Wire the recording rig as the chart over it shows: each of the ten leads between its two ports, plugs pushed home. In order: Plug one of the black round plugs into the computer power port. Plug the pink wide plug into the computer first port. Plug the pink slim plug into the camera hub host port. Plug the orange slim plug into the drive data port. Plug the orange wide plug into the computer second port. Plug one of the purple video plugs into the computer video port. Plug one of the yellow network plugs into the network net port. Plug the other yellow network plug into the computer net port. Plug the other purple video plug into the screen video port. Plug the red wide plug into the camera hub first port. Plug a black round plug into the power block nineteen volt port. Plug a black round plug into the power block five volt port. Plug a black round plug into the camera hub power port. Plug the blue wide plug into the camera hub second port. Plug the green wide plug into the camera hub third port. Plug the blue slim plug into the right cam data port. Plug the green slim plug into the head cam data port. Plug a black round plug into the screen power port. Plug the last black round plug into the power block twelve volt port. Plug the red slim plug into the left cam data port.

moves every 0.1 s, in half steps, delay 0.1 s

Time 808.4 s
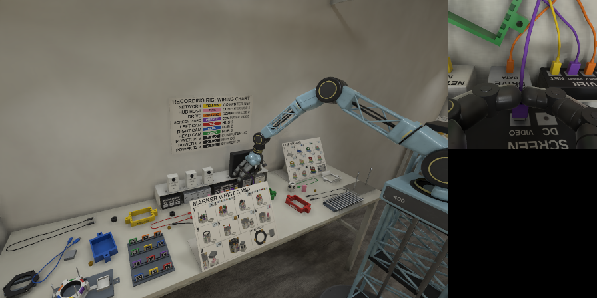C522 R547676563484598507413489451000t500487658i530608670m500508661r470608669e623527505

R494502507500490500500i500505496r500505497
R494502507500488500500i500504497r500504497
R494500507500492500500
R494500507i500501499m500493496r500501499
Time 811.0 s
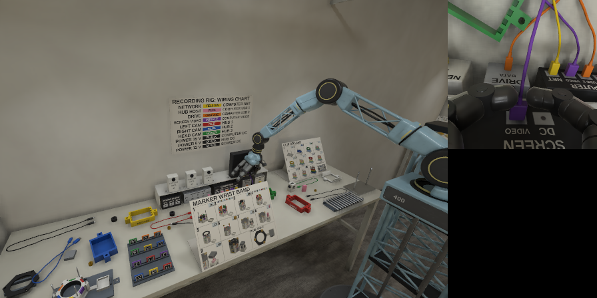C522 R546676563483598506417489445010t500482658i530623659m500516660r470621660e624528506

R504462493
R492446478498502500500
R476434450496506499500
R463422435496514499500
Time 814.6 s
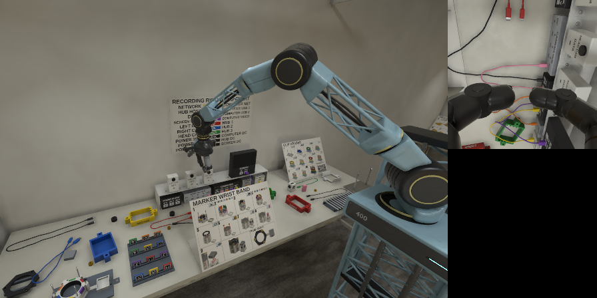C522 R471631497499599516453486587014t500480658i530624657m500518660r470625657e546501421

B533500501
B521500500
B510500500
hold
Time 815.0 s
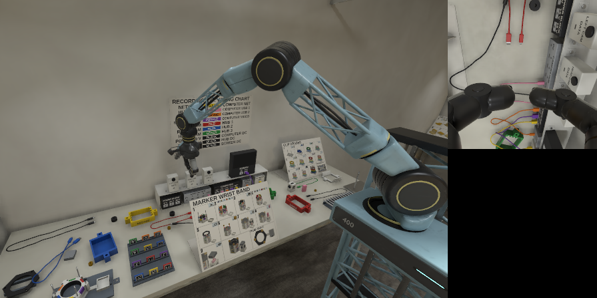C522 R458631489499599516453486587014t500480658i530624657m500518660r470625657e533501414

R502498500
hold
hold
R500552500
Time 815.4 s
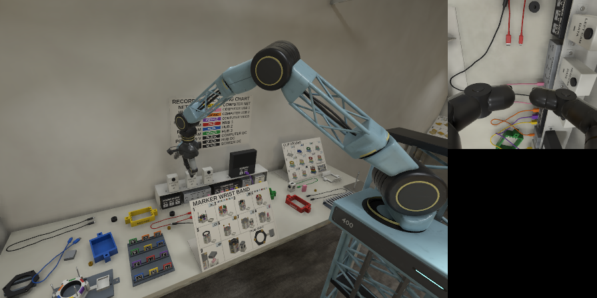C522 R458631489499599516453486587014t500480658i530624657m500518660r470625657e532501414

R502606498
R500634498
R498630498500502500500
R501624496
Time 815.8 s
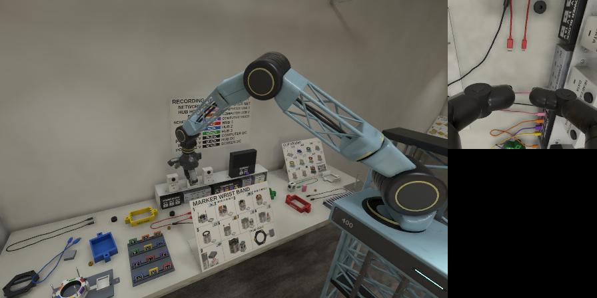C522 R458649489500599515453486587014t500480658i530624657m500518660r470625657e527510417

R499626496
R498628498
R500618500502502502500
R500572500
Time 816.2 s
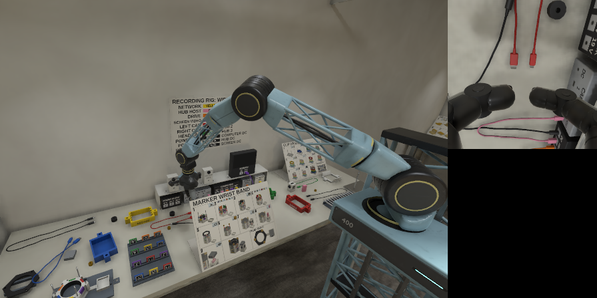C522 R458676489500599515453487588014t500480658i530624657m500518660r470625657e519528421

R500526500
hold
hold
hold
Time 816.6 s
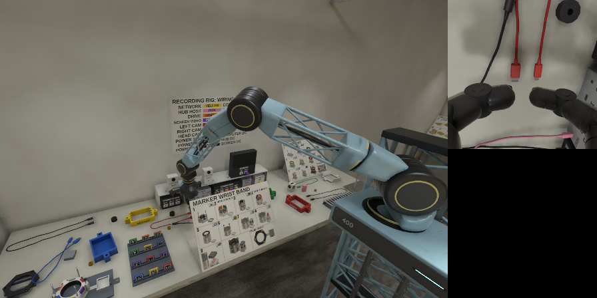C522 R458685489499599516454486588014t500480658i530624657m500518660r470625657e517535422

hold
R498498498
hold
hold
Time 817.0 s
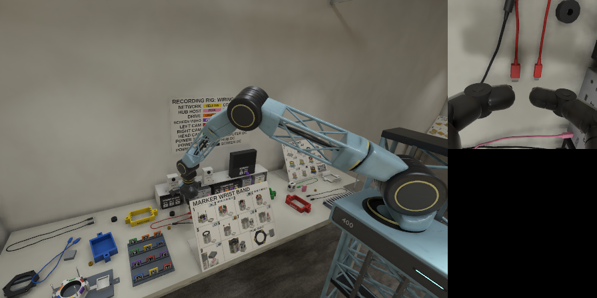C522 R458685489499599516454486588014t500480658i530624657m500518660r470625657e517534422

hold
R496528499505500495500
R491556496510500492500
R489568494512500490500
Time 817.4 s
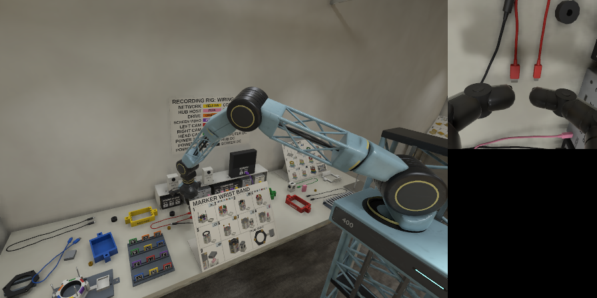C522 R457687489500599517454485588014t500480658i530625657m500518660r470625657e516537421

R495558495509502494500
R500546498
R500538502502500498500
R500528502
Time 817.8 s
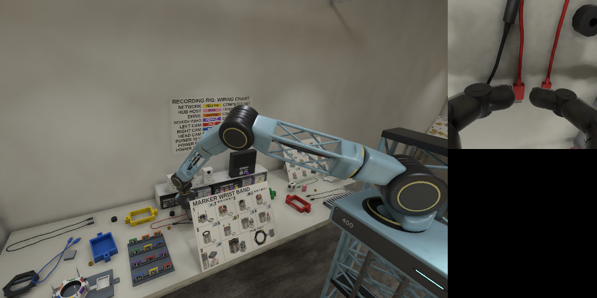C522 R456700488505597522455482587014t500480658i530624657m500518660r470625657e510550416

R500522498
R500514498
R500510498
R500506500
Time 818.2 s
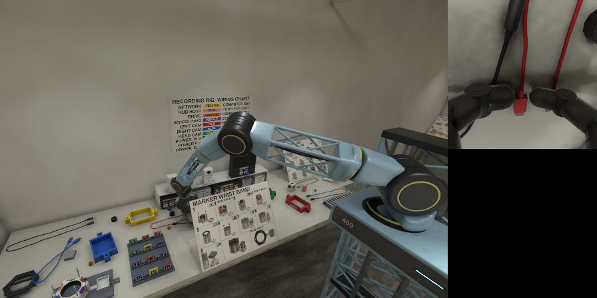C522 R456705488506597523454482587014t500480658i530624657m500518660r470625657e510555416

Rt500502500m500498500
Rt500505500m500495500
hold
Rt500504501m500495500
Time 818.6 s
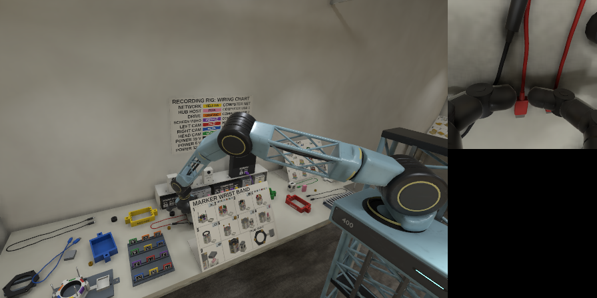C522 R456705488506597523454482587009t500482657i530624657m500515660r470625657e510555416

Rt500503501m500495500
Rt500503501m500495500
Rt500504500m500495500
Rt500504500m500495500
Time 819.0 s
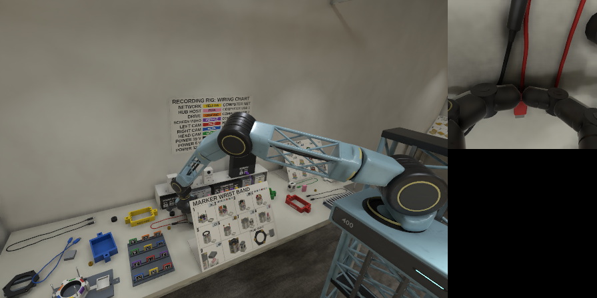C522 R456705488506597523454482587001t500486658i530624657m500510660r470625657e510555416

Rt500500499m500498499
R500502500t500503498i500498502m500495496r500498502
R500500500t500504498i500494505m500493496r500493506
Ri500491507r500492507
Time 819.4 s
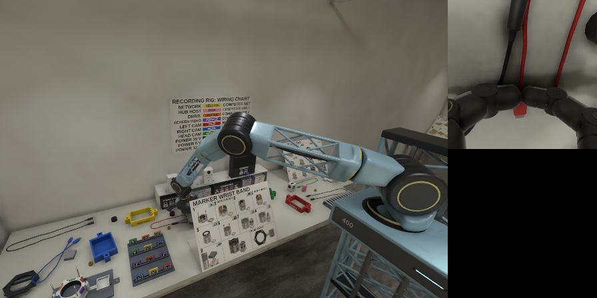C522 R456705488506597523454482587000t500486658i530624658m500509661r470624658e510555416

R500498500i500492507r500492507
R500492500i500492506r500492506
R502482500i500492505
R502472500i500494504r500496503
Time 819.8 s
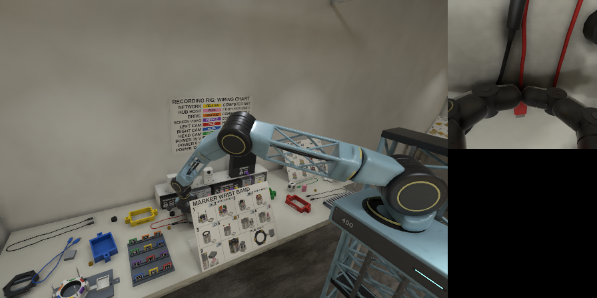C522 R456704488506597523454482587000t500487658i530613667m500509661r470613666e510554416

R500464500i500494504r500495503
R498462500i500494504r500496502
R498466498
R500478498i500498501r500496502
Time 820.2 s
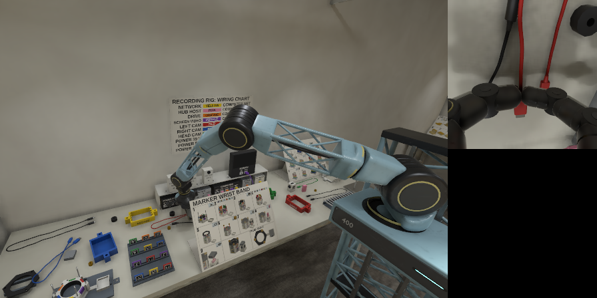C522 R456697488506597523454482587000t500487658i530605672m500509661r470608670e510549415

Rr500494503
hold
Ri500499500r500495502
R500492500t500505497m500492495r500498501
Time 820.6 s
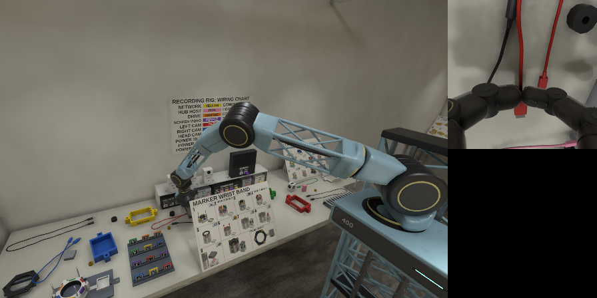C522 R456695488506597523454482587000t500487658i530604672m500509661r470602672e511546414

R500458500t500507495i500499500m500488492r500501500
R500418502t500510494i500497501m500484489r500499501
R502390502i500495502r500496502
R503382505498500500500i500495503m500483489r500495502
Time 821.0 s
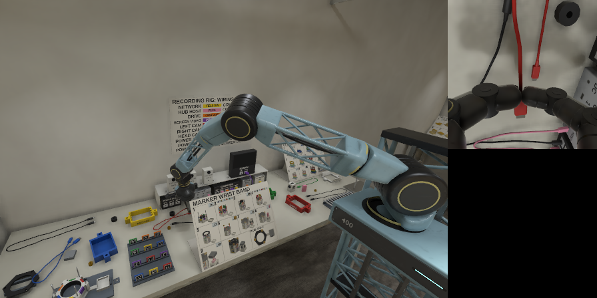C522 R456684488505597523454482587000t500487658i530600673m500509661r470601673e512540413

R502378509497498497500i500496502r500496502
R505374513r500497501
R509374514495500497500
R510372512495500497500
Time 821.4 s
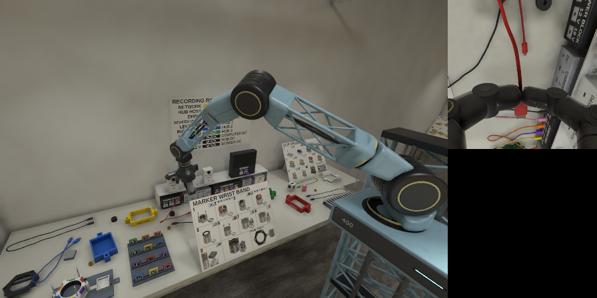C522 R456657490506597522453483587000t500487658i530596676m500509661r470596676e519522412

R509372514495498495500
R509372514495498495500
R509372514495498497500
R509372514495498497500
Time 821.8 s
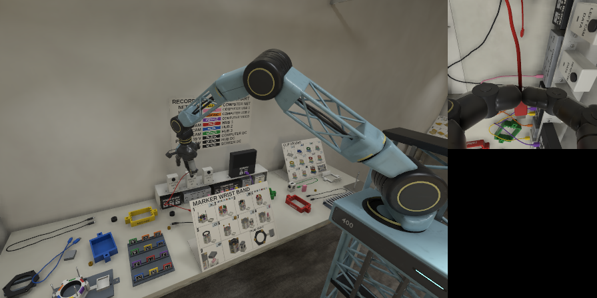C522 R458630492507598519451487586000t500487658i530595676m500509661r470595676e527507412

R507372516495498497500
R505374515495498495500
R507376516495500495500
R515384515495500497500
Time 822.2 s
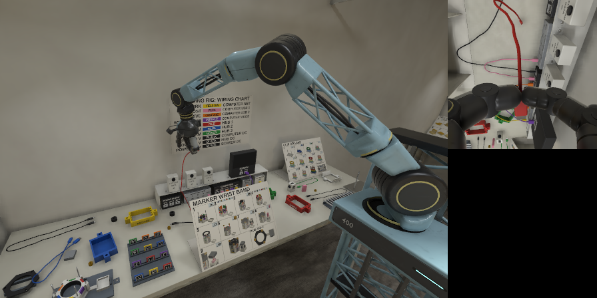C522 R460606495509598516450490586000t500487658i530595676m500508661r470595676e535497413

R535404518
R559430519497498497500
R587460523
R609484525
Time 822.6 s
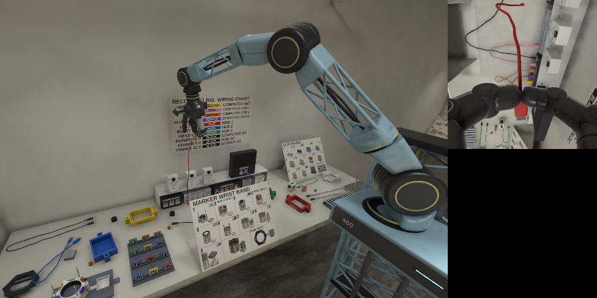C522 R469584499510599513449494586000t500487658i530595676m500508661r470595676e543489414

R623498528
R625504527
R622508524
R618506523
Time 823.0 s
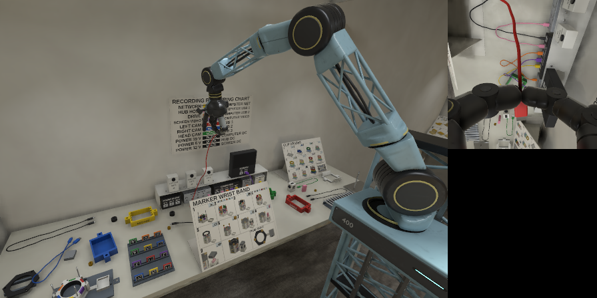C522 R495585505510599513449494586000t500487658i530595676m500508661r470595676e556477413

R610506523
R601506524
R593506522
R588504519
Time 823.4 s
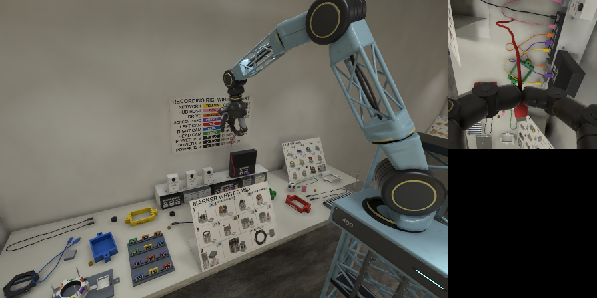C522 R516586510510599513449494586000t500487658i530595676m500508661r470595676e567470413

R581502515
R575502514
R565508514
R553520511
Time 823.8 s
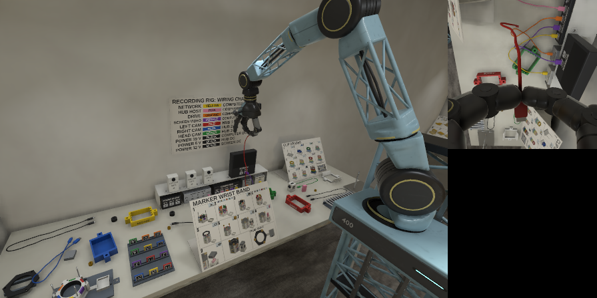C522 R535587514510599513449494586000t500487658i530595676m500508661r470595676e575466414

R535534508
R518544504
R497558495
R478566487
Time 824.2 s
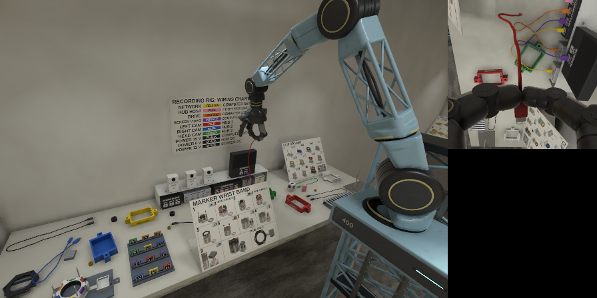C522 R542595516510599513449494586000t500487658i530595676m500508661r470595676e576466416

R460572477
R447576470500498500500
R438576464500496500500
R433576461
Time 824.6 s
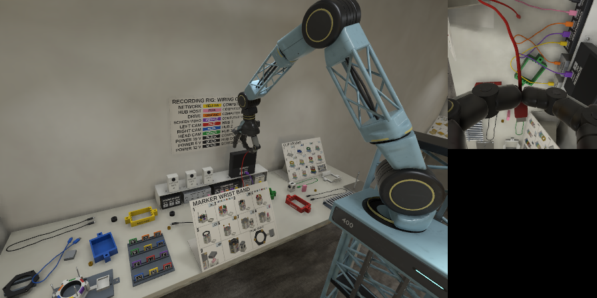C522 R533611510511599512448495585000t500487658i530595676m500508661r470595676e567472419

R430576456
R436572456502502500500
R461544471
R486514489
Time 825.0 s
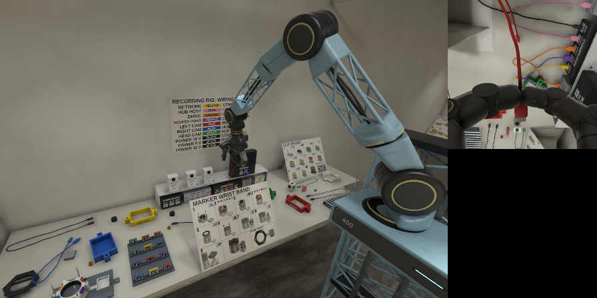C522 R519627501512598513448495585000t500487658i530595676m500508661r470595676e555480418

hold
hold
R498500500500500502500
R491508494500504502500
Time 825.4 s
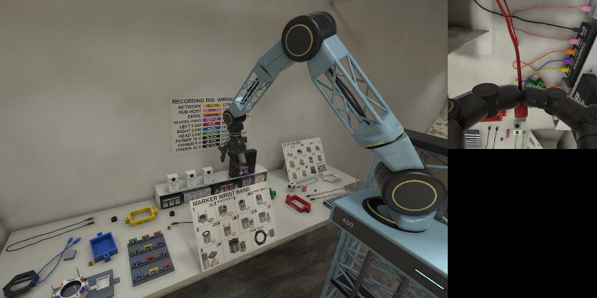C522 R518627501511599513448494585000t500487658i530595676m500508661r470595676e553481418

R472536476500516502500
R450562459498530500500
R439570450498546500500
R443562453500558500500
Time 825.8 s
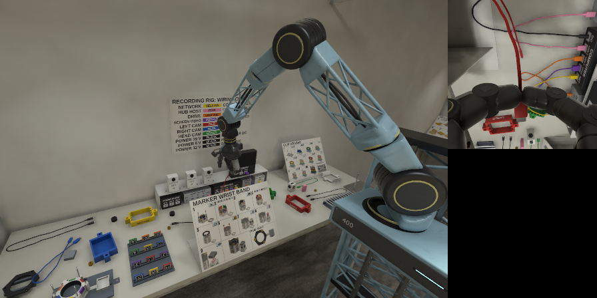C522 R511636495512599510463495593000t500487658i530595676m500508661r470595676e547486417

R454552457502566500500
R455548462502570502500
R453546470500572502500
R451546479498574502500
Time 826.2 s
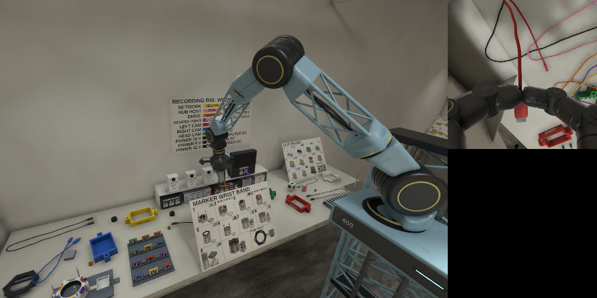C522 R500648486516599504512494599000t500487658i530595676m500508661r470595676e533499411

R443548488500574500500
R441552500500568500500t500510493i500499501m500484490
R443554508500554502500
R453552519500534502500
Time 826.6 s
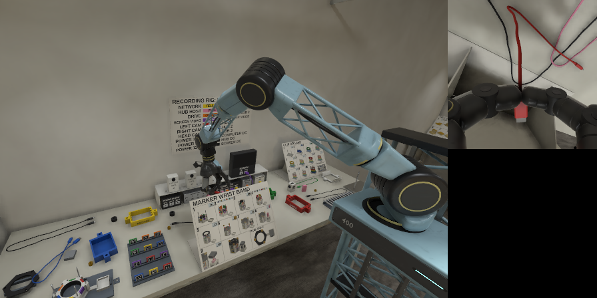C522 R488658484516599495560494579000t500487658i530595676m500508661r470595676e523514410

R466540523500504500500
R482528527500476500500
R499514524502452500500
R510506521502436500500
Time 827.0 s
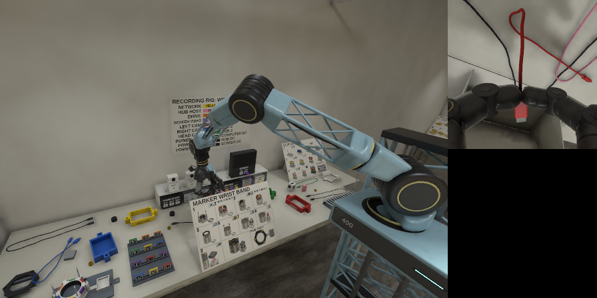C522 R482666489517598495558494581000t500487658i530595677m500508661r470595676e518526415

R510502521502428500500
R510502522504426499500
R505504524504426499500
R500504520504426499500
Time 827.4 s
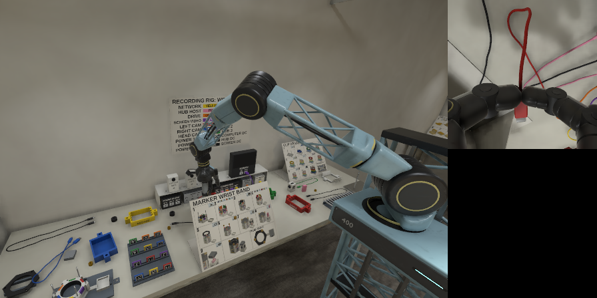C522 R484667494517598506508492599000t500487658i530595677m500508661r470595676e520523417

R497502522504426499500
R495500523502426498500
R491490521502426500500
R490482518504428501500
